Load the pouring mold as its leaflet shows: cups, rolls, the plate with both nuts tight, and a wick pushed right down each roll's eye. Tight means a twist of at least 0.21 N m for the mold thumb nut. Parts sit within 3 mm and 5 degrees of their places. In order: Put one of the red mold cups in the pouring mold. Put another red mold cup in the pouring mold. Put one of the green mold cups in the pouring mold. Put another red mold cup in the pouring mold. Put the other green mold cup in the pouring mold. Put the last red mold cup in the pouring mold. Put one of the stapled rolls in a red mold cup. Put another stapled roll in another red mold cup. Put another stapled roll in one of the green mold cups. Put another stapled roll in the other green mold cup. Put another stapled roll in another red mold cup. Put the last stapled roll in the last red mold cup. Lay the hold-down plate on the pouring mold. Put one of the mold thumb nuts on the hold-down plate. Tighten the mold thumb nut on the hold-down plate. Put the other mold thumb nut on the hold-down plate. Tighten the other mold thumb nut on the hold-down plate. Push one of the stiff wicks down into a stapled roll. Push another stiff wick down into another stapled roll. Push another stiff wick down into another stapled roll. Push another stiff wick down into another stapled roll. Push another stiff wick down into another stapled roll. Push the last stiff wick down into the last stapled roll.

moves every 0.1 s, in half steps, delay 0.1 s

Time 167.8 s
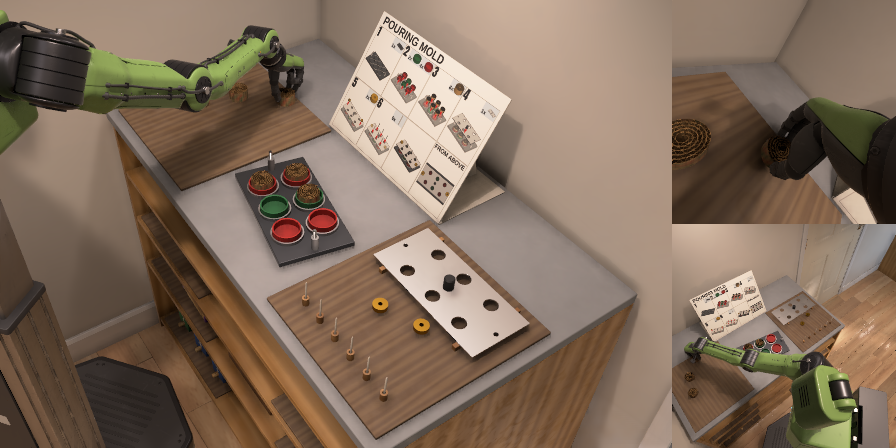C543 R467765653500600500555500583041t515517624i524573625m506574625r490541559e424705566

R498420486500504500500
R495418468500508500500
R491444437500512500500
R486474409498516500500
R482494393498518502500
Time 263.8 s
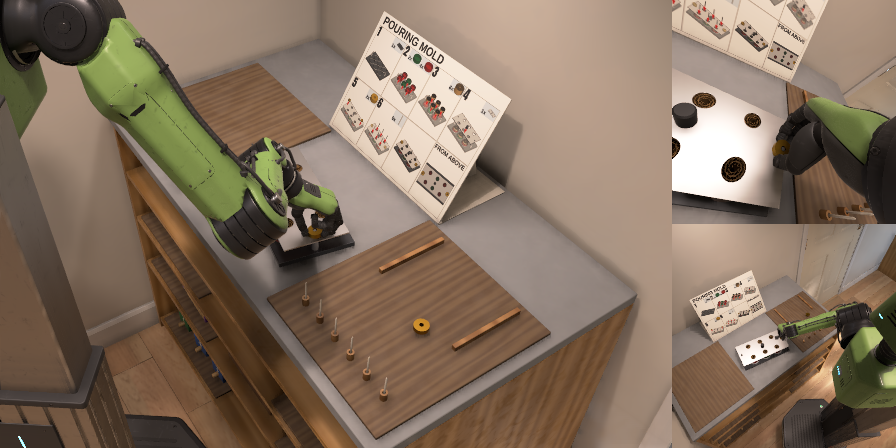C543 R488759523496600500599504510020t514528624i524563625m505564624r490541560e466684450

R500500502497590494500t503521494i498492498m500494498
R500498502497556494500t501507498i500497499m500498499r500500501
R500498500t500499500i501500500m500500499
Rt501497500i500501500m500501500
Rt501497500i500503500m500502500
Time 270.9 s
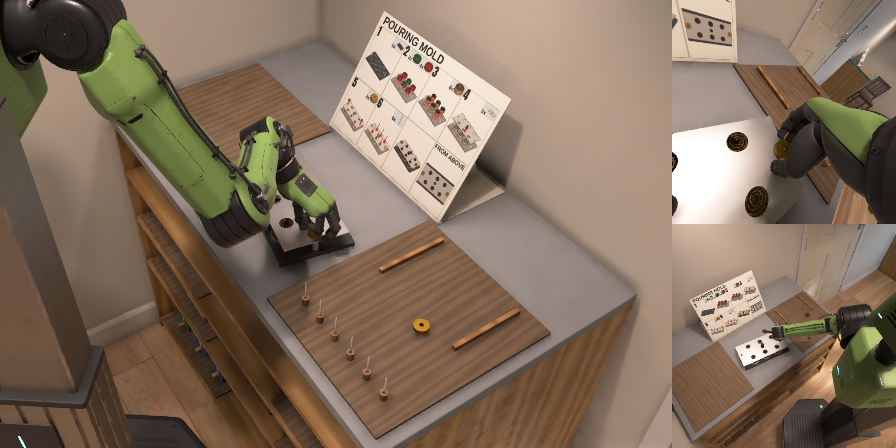C543 R489759523498600500592502460037t515520624i524573626m506572625r490540566e460691461

R498500500500404502500
R498500502502402500500
R496502502504402498500
R496502500504404496500
R496500498505404493500t500504500i499495500m500496500
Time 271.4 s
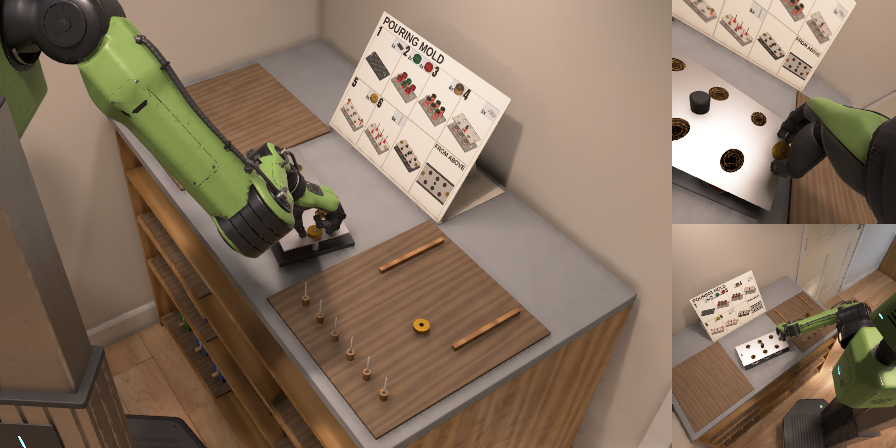C543 R489759523497600498589503546037t515521624i524573626m506572625r490540566e471678445

R498500498507404493500t500511500i499494500m500495500
R498500496509410491500i500494500m500495500
R500500498507444493500t500499500i500494500m500495500
R502500500504486500500i500495500m500495500
R502500504497536506500t500509498i499496499m500497499
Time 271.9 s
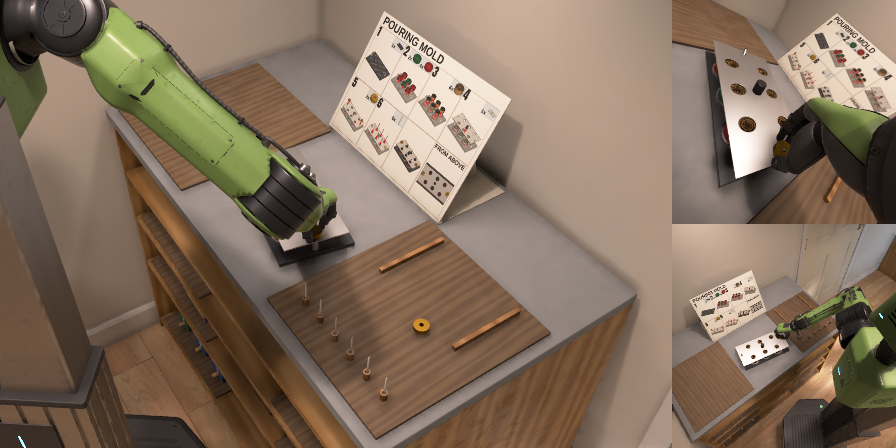C543 R488759523504600504532495594025t516526625i524566626m506567626r490540566e479665442

R502500504491574509500t501526493i499491497m499491496r500500498
R502498502491592509500t504538485i498485493m499486492r500500497
R502498502495596507500t505538484i498484494m499485493
R502498502496596504500t505536485r500500497
R504498502496596504500t505534486r500500497
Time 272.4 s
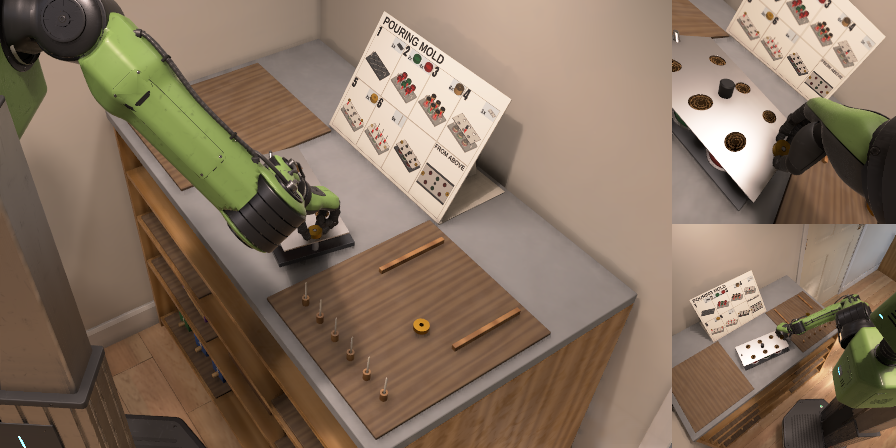C543 R488760523498600499581502559020t514528624i524562625m506564624r490540563e473674444

R502498502498596502500t504531488i497486495m500487495
R502498500498596498500t504528490i497488496m500489496r500500497
R500498500498596496500t504525492i498491497m500491497
R498498500497590494500t503518495i499493498m500494498
R498498500497558494500t501506499i500497499m500497499r500500501
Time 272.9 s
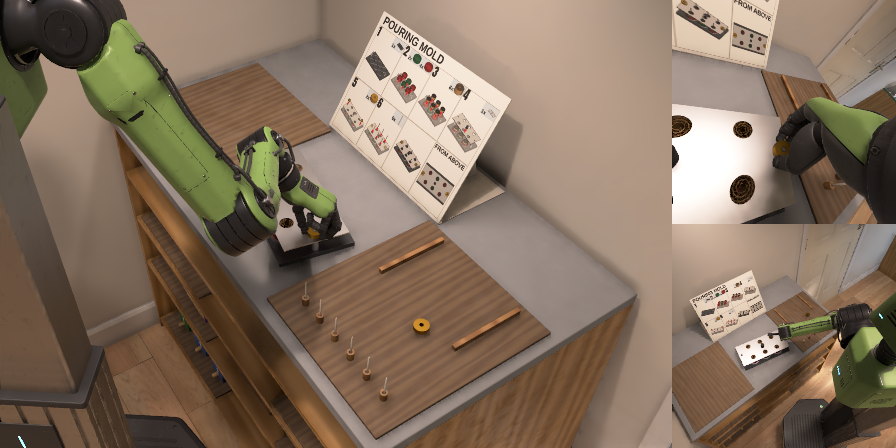C543 R489760523497600501597503475021t514527625i524563625m505564625r490540559e462689457

R500498500500516498500t500499500i500500499m500500499
R502498500500464504500t500497500i500501500m500501500
R502498500501426506500t500497500i500503500m500502500r500500501
R500498500503408506500t500496500i500504500m500504500
R498502500502404502500t500494499i500507500m500507500r500500503
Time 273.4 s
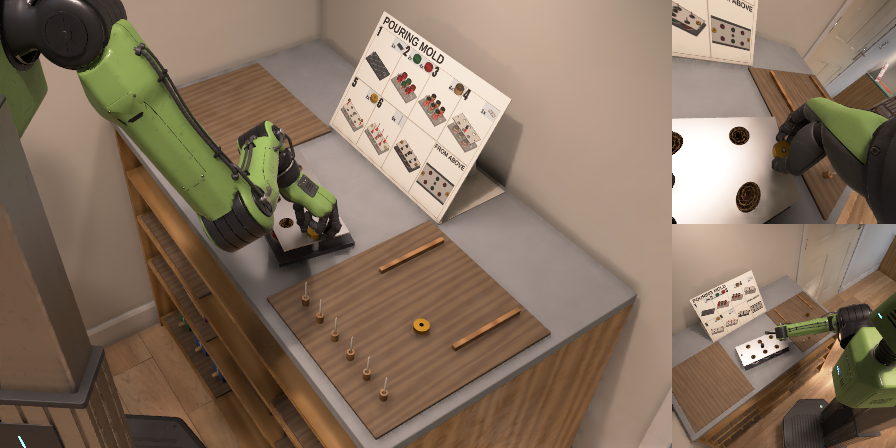C543 R489759523497600500595502469026t514525625i524564625m505566625r490540560e462689457

R498502502502402500500m501505500r500500504
R496502502502404498500t501498499i499504500r500500505
R496500500504404496500t501501500
R496500498505404493500t500505500i499496500m500496500r500500502
R498502498507402491500t500512500i500490500m500490500
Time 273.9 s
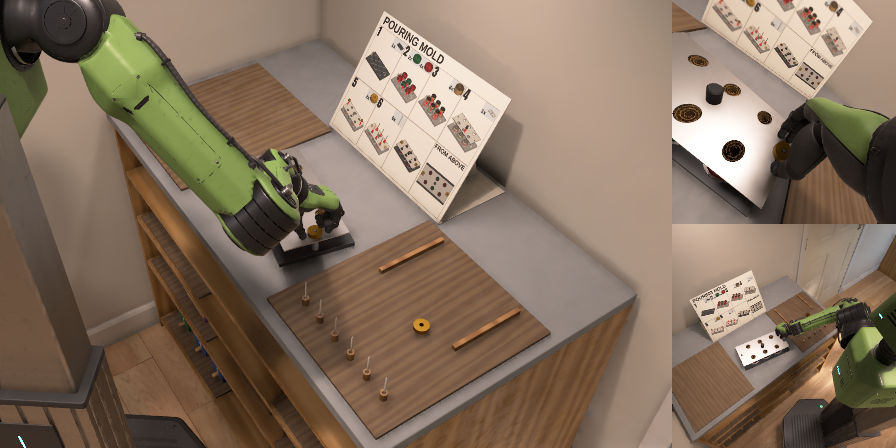C543 R488759523499600499580502560038t515519624i524572625m506572625r490540565e473674444

R498502496509410491500t501509499i500497500m500496499
R498500496508444495500t500498500i500499500m500498500
R500500500504486500500t500503500i500499500m500498500
R503500506496536504500t501518495i499490498m500490497r500500498
R502500504491574509500t503533488i498484495m499484493r500500497
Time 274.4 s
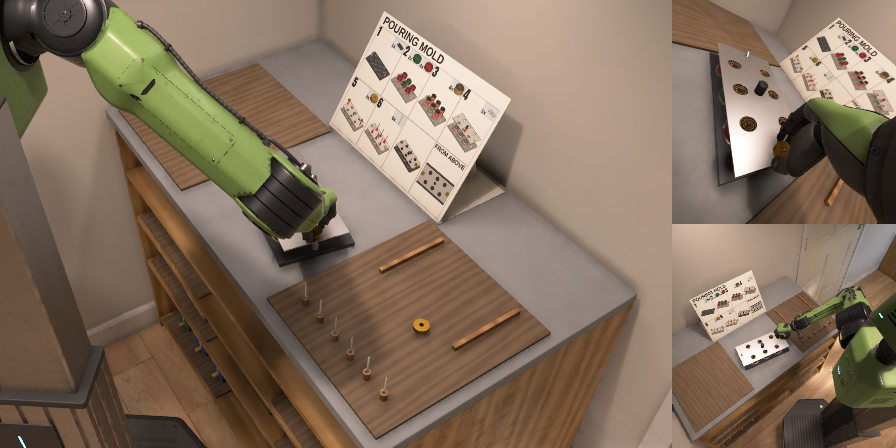C543 R488760523503600505532494594027t516524624i524566625m506567625r490540566e479665442

R502498504493592509500t504538484i498483494m499483492
R502498504495598507500r500500497
R502496502496598504500t505537484i497484494m500483493r500500497
R502498500496596504500t505536484m500484493
R502498500498596502500t505533486i497487495m500486494r500500497
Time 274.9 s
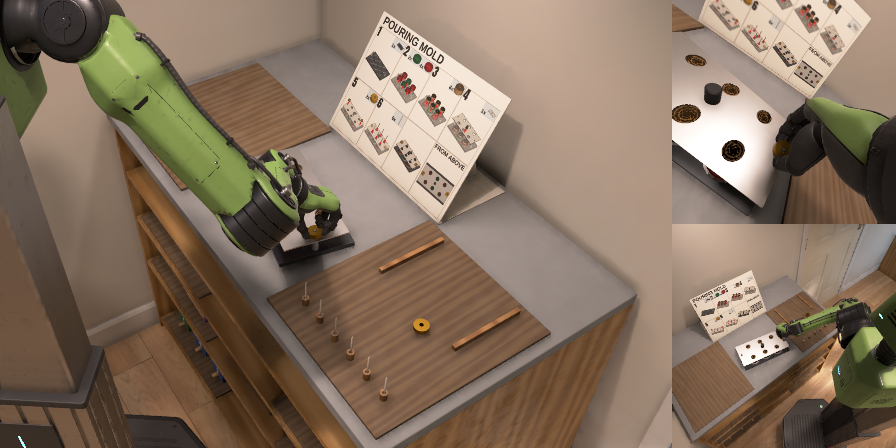C543 R489760523497600499590503544020t515527624i524562624m506563624r490540561e470678445

R500498500498598500500t504530489i498488496m499487495
R498498500498598496500t504528490i499489497m499489496r500501497
R498498500497592494500t502520494i499492498m500492497
R498498500497558494500t501507499i499497499m501497499r500500501
Rt500499500i499500500m501500500
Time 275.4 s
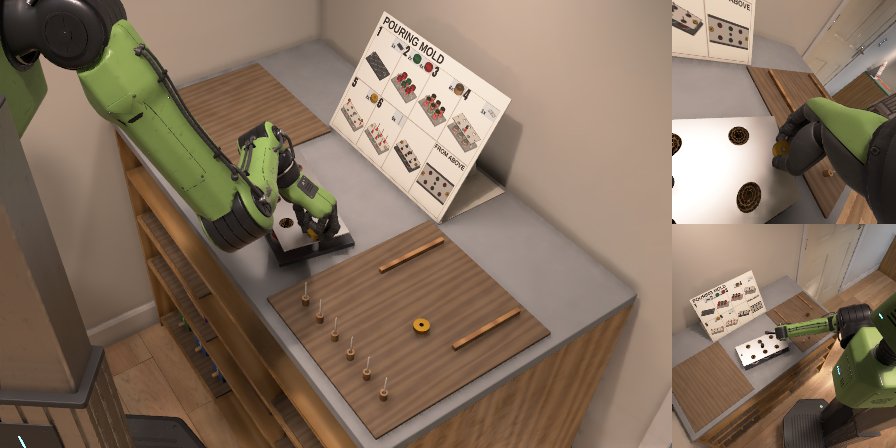C543 R489760523498600501592502460021t515527624i524563625m506564625r490541557e460691461

Rt501498500i499502500m500501500
Rt501497499i500503499m500502499
Rt501496499i500504499m500504499
Rt500495500i500508500m500507500r500500503
Rt500497501r500500505
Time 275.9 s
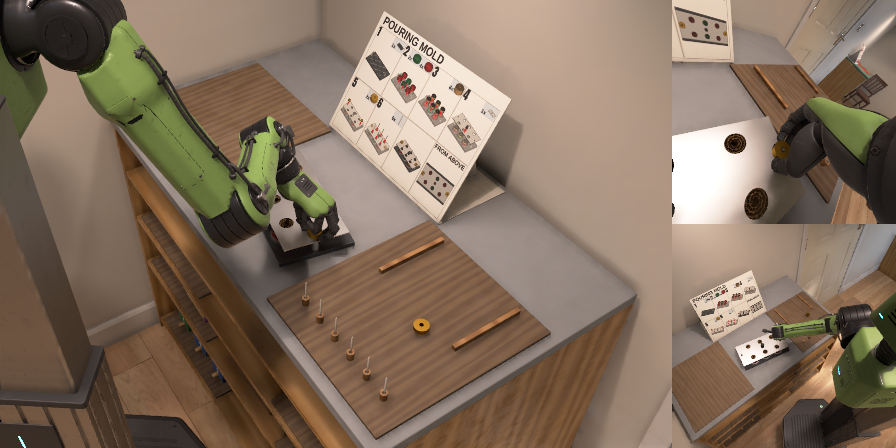C543 R489759523499600500588501452028t515523624i523566624m506567624r490541559e459692463

Ri501504501r500500505
R500500500502480502500t500501500r500500504
R500500500503442506500
R502500500501414506500
R500500500500406504500
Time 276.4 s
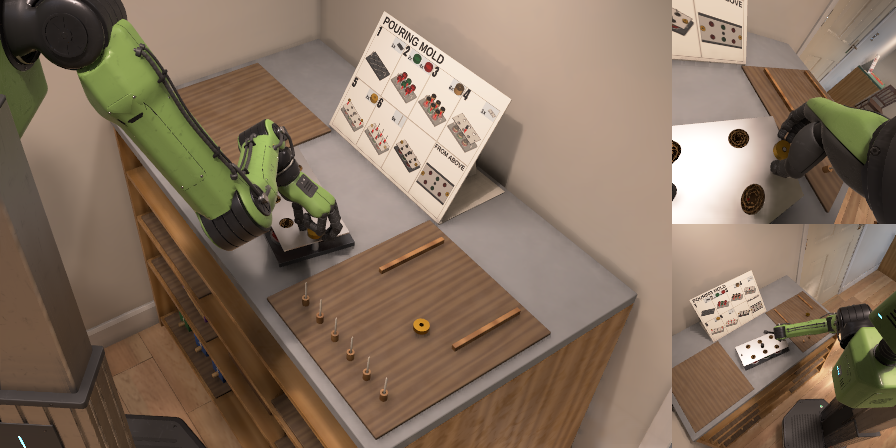C543 R489759523497600500595503469037t515521624i524572625m506573625r490540565e461690459

R498500500502404500500
R498500502502404498500
R496500502504404496500
R496500500506404495500
R496502498507404493500t500508500i500492500m500492500
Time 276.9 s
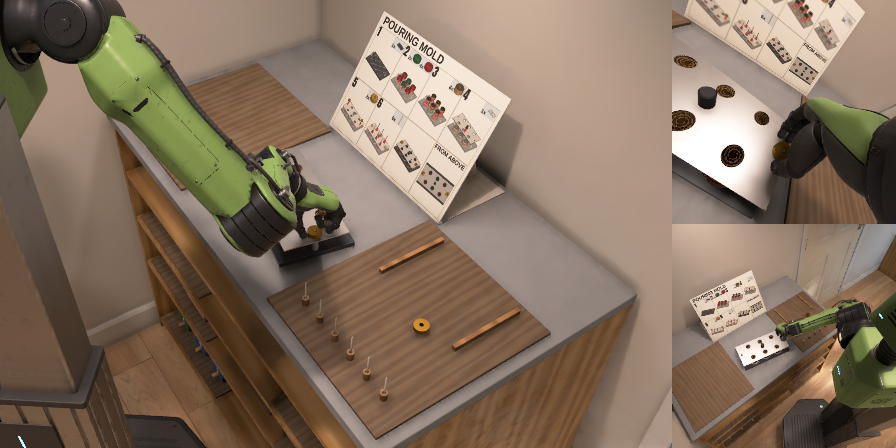C543 R489759523498600498585503553037t515521624i524572625m506573625r490540566e472676445

R498502496509404491500t500504500i499498500m500499500
R498500496509424491500t501516496i499492498m500493498r500500498
R500498498506464495500t502528490i498488496m499489495r500500497
R502500504498512502500t504536485i498483494m499484493
R505498508493558507500r500500497
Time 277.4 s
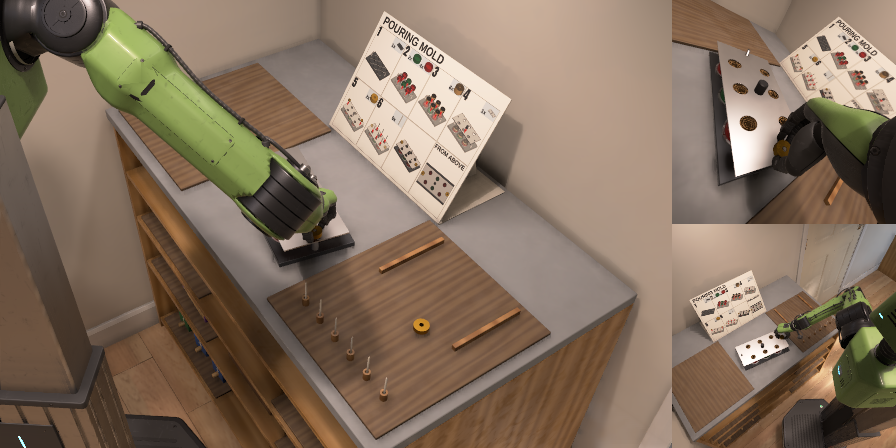C543 R488760523504600505531494595022t516528623i523565624m506567624r490540564e479665441

R505498508491586509500t503535485i498485495m500485494r500500497
R505498506493596509500m500486495
R506498503497598506500r500500497
R506498501496598504500
R504498500498598502500t503536484i499487496r500501497
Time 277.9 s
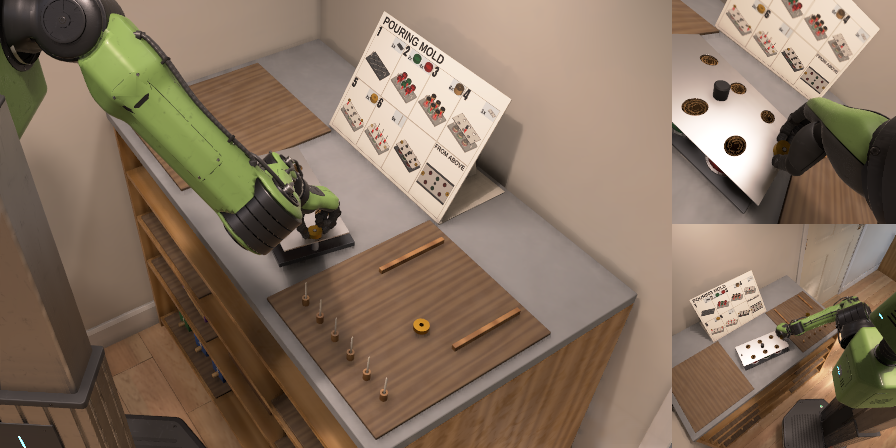C543 R488760523497600499585503552021t516528624i523563624m506565623r490540560e471676444

R502498498498600500500
R502498498498598498500
R500498498497598494500t502534485i498488496m499488495r499501499
R498498498497578494500t501518494i499494498m500494498r500501500
R498498498498538496500t500499500i499500500m500499500r500500501
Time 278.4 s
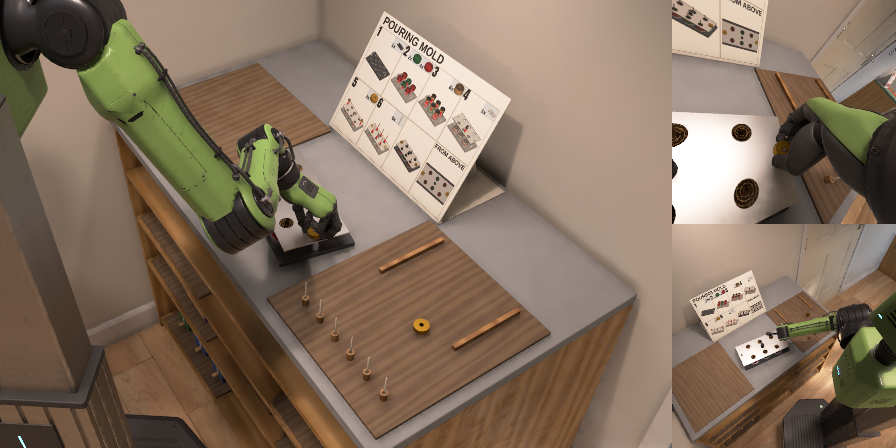C543 R489760523497600501594503467020t516528624i524562624m506565624r490542557e461690459

R500498498500488502500t500498500i500501500m500501500
R500500500503442506500t500497500i500502500m500502500r500499500
R500500500503416506500t500497500i500503500m500503500
R498500500500406504500t499494500i500506500m500506500r500499502
R498500502500404500500t499495500i500506501m500504501r500499505
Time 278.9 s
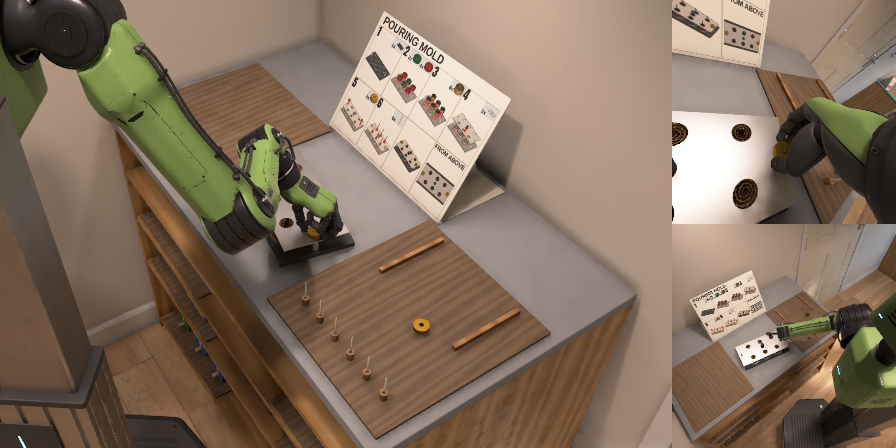C543 R489759523496600500599504485028t516524624i524565624m506568624r490541557e463688455

R498500502502402498500t499497500i500505501r500499506
R496500502504402496500t499500500m500501501r500500506
R494500501506402495500r500500504
R496502498507404493500t500509500i500495500m500492500r500500503
R496502496509404491500t500511500m500490500
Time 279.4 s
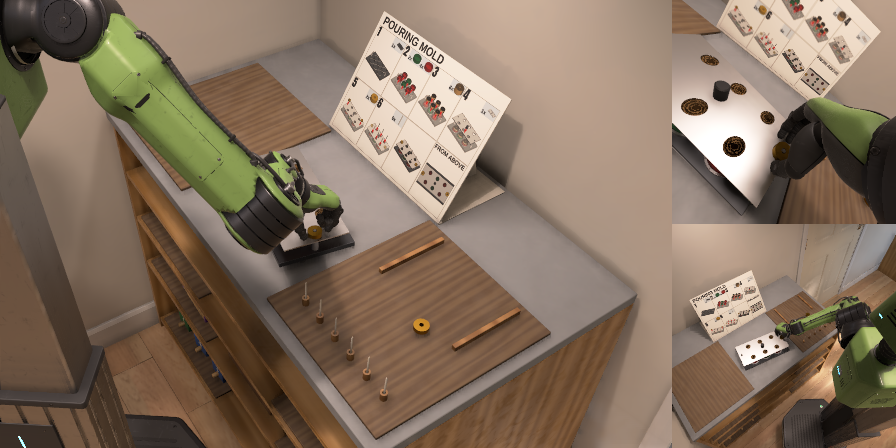C543 R488760523500600499574501568037t515520624i524572625m506572625r490540565e474673443

R498500496509424491500i500495500m500495500
R500498498506464495500t499498500i500495500m500496500
R502500502500512502500t499507498i499497499m500496498r500500499
R505500506493556509500t500521493i498491497m500488495r500500497
R502500504491584509500t503536485i498485494m499484492
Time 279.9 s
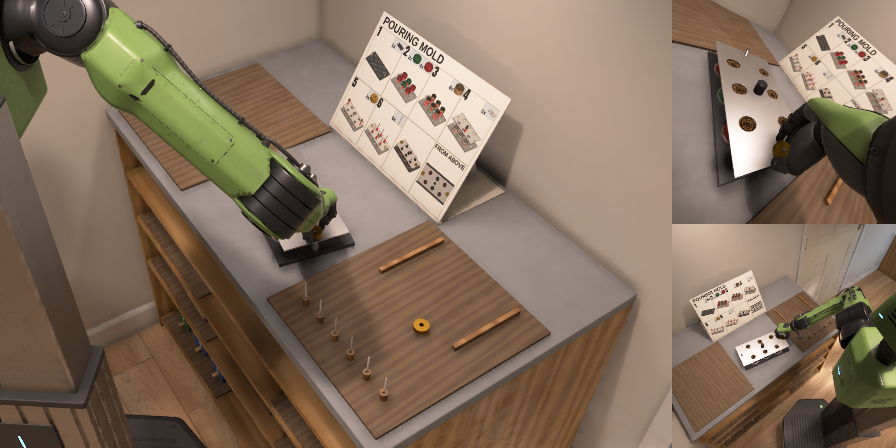C543 R488760523503600504536495593025t516525625i524564625m506565626r490540566e479666442

R502498504493596509500t504539483i498485494m499483492r500500497
R502498504495598507500m499482492r500500497
R502498502496596504500i497485495r500500497
R502498502498596504500t505536485i498486496m499484493r500500497
R500498500500598500500t505533487i498488496m499485494r500500497
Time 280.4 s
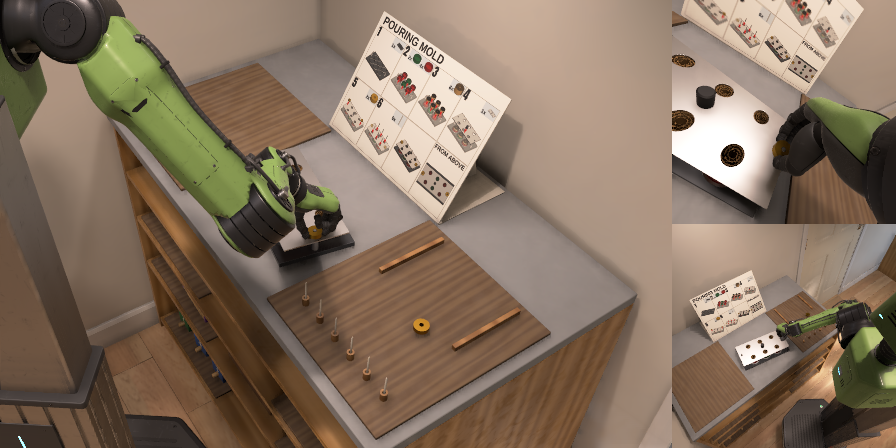C543 R489760523497600499593504536021t514527624i524562624m507563625r490540561e469679446

R500498500500598498500t505530489i498490497m499487495
R498498500497596494500t505526491i498492497m499489496r500501498
R498498502497574494500t502514497i499496499m500494498
R498500502498538496500t499500500i500499500m501500500r500500501
Rt499498500i500501500m501501500
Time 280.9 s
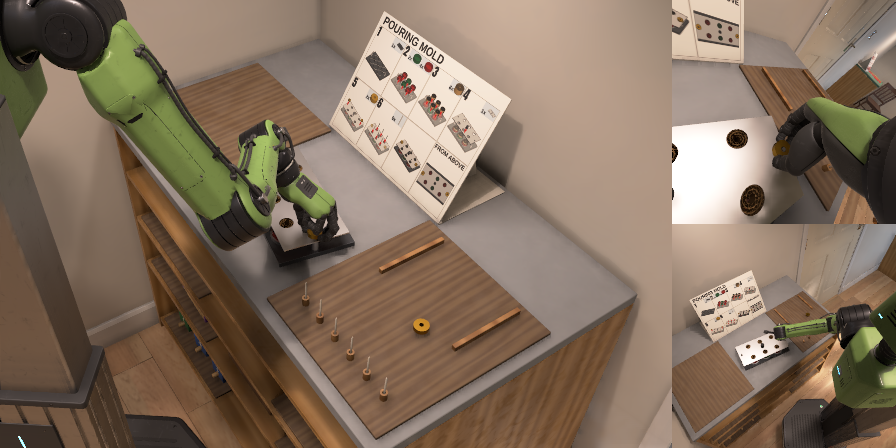C543 R489760523499600501590501456021t515527624i524563625m506564625r490541558e460692462

Rt500497500i500502500m500502500
Rt501497499i500503499m500503499
Rt501493500i500508500m500507500r500500502
Rt501496500m500507500r500500504
Rm500504500r500500505
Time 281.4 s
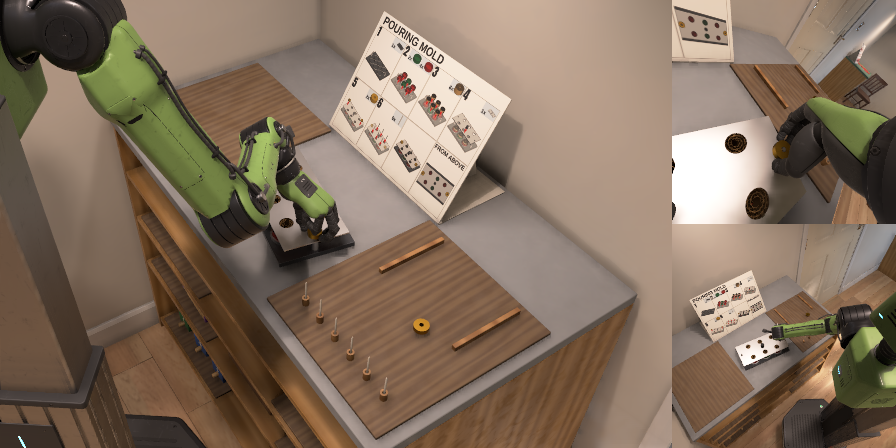C543 R489760523499600500587501451031t514522624i524567624m506569625r490540559e459692464

R500498500500494500500t500501500m500501500r500500504
R500498500500460504500r500500503
R502500500503426506500
R502500498502408504500t500501500
R498500500502404502500
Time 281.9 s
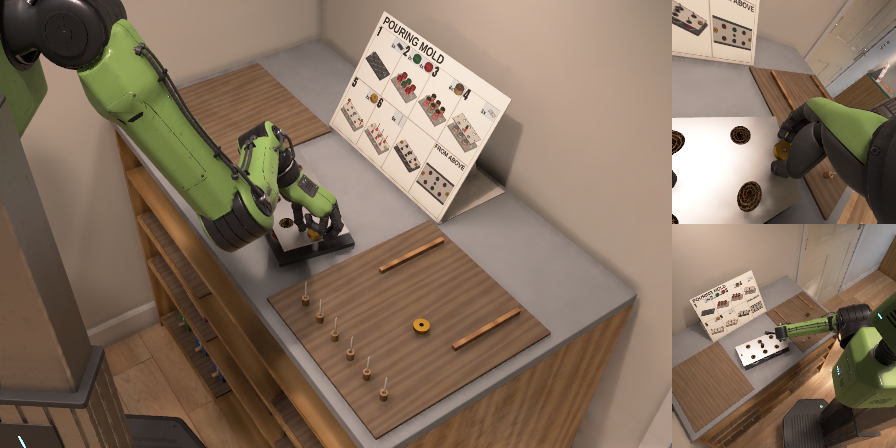C543 R489760523497600500597503477037t515520624i524572625m506573625r490540565e462689457

R496500502500402500500
R496500502502404496500
R496500502504404496500
R496502500505404493500t500504500i500497500m500496500
R498502498507404491500t500510500i500490500m500490500
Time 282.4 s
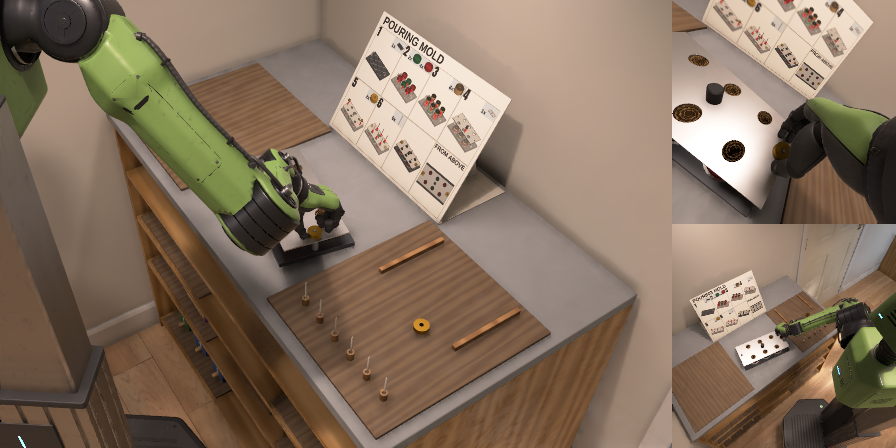C543 R488760524499600498579502561036t515521624i524572625m506573625r490540566e473675444

R498500496511410491500t501509499i499497500m500496499
R500498496508442495500t502521494i499493498m499493497r500500497
R502500500502486500500t503533487i498489496m499489494
R505500506496536504500t502534485i498487495m499486493r500500497
R505498508491574509500t502535485i498485495m500483493r500500497
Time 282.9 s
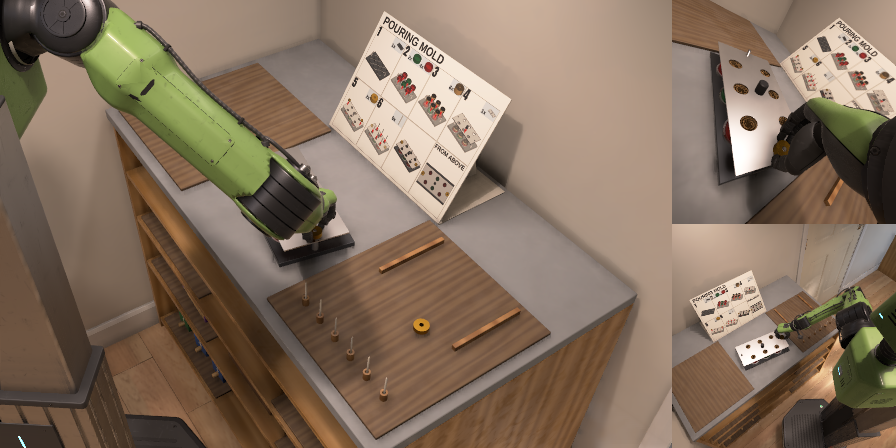C543 R488760523504600505532494595021t517529624i523565624m506566624r490540563e479665441

R507498505491594509500
R507498505495598507500t501534485r500500497
R506498501497598506500t501535484i498487496r500501497
R504498500498598504500m499485495
R504498498498598502500t501535485i498489497m499486495r500501498
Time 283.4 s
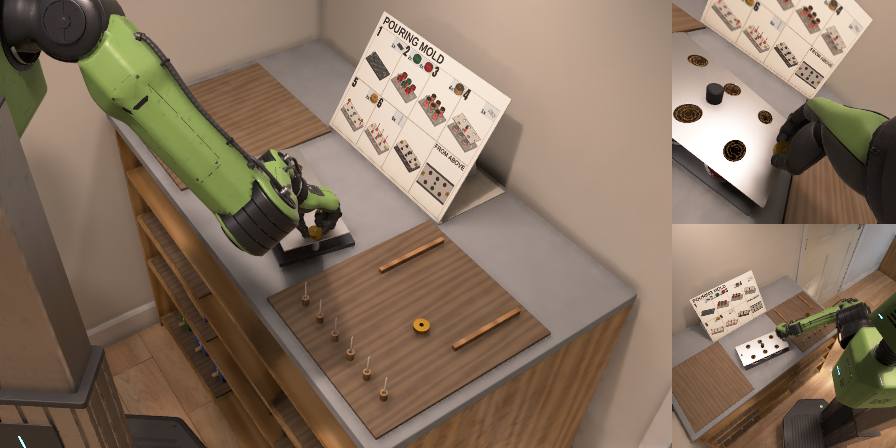C543 R488760523497600499589503545020t518528624i523562624m507565623r490541559e470678445

R502500498498598500500t500533486r500501498
R500500498498598496500t500532487i499490497m499487495
R498500498497592494500t499523492i499493498m499490497
R498500498497556494500t500508498i500497499m500496499r500500501
R498500498498514498500t500499500i499501500m501500500
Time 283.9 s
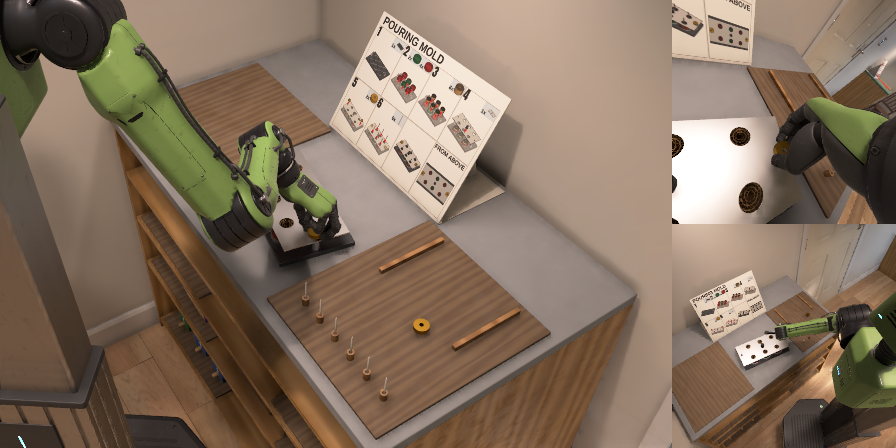C543 R489760523498600501591502459020t517529624i524563624m506565624r490542556e460691461

R500500498500464504500t501497500i500502500m501501499
R500500498503426506500t500497500i499503500m500503500
R500500500503406506500t500496500i500504500m500504500
R498500502500402502500t498493500i500506501m500506501r500499504
R496500502500402500500t497494500m500504501r500499505
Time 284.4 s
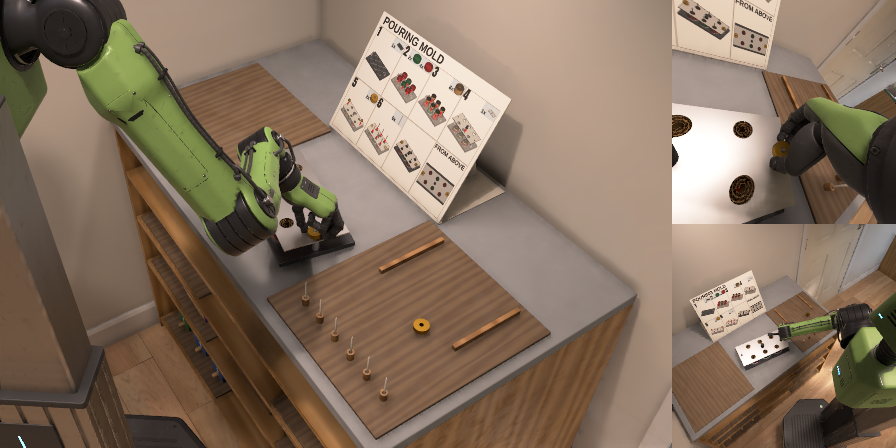C543 R489760523496600500600504494028t518524624i523566624m506569624r490542557e464687454

R496500502502402498500t497498500i500504501r500498506
R496500502504402496500r500499505
R494500501505402493500t499506500i501496500m500496500
R496500498509402493500t500512500i501494500m500495500r500500502
R496500498511410491500t500508500i500494500m500495500
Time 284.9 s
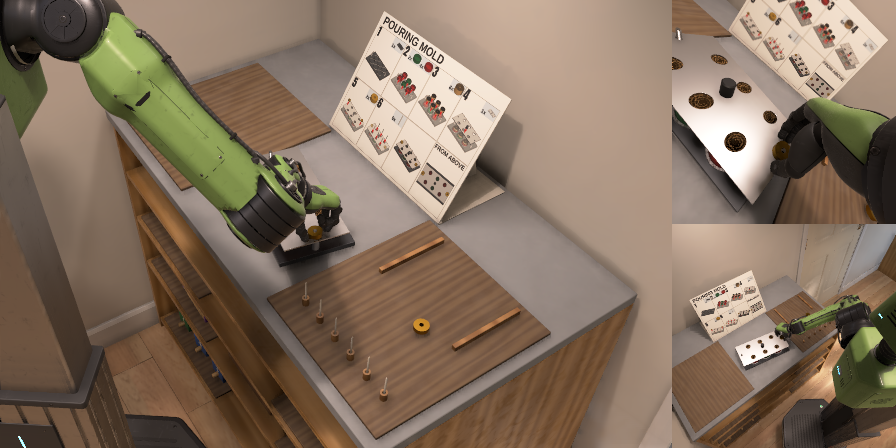C543 R488760523501600499568500573036t515521624i523571626m506572625r490540565e475672443

R498498498507444493500t500500499i500494500m500495500
R500500500504484498500t499498500m500495500
R504502504497534506500t499509498i499496499m500497499
R504500504493574509500t501526493i498491497m499492496r500500498
R502500502491592509500t504539484i497485493m499487493r500500497
